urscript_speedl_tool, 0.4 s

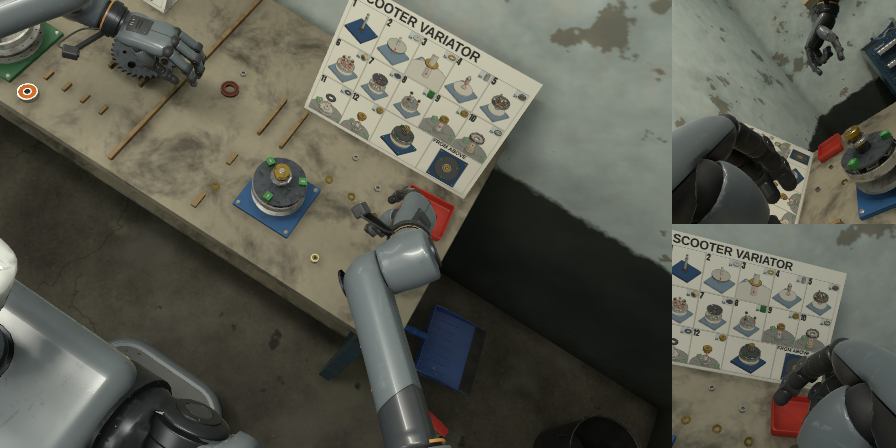R 232 864 385, -26 93 28, 70 -2 71, 33, tips 17 13 123, 27 80 125, 6 44 75, -13 40 67. L -135 921 667, 52 84 -13, -82 54 21, 31, tips 17 -23 123, 26 -70 124, 6 -71 125, -15 -71 121. Base. Camera 1106, 16 91 38, 99 -17 0

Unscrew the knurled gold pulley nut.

speedl(in_tool([0.129, -0.003, 0.096, 0.16, -0.15, -0.27]), a=5) # right
rq_move(168) # right
set_thumb([0.000, 0.000, 0.000]) # right
set_index([0.000, 0.000, 0.000]) # right
set_middle([0.000, 0.000, 0.000]) # right
set_ring([0.000, 0.000, 0.000]) # right
speedl(in_tool([0.000, 0.000, 0.000, 0.00, 0.00, 0.00]), a=5) # left
rq_move(173) # left
set_thumb([0.000, 0.000, 0.000]) # left
set_index([0.000, 0.000, 0.000]) # left
set_middle([0.000, 0.000, 0.000]) # left
set_ring([0.000, 0.000, 0.000]) # left
set_base([0.000, 0.000, 0.000])
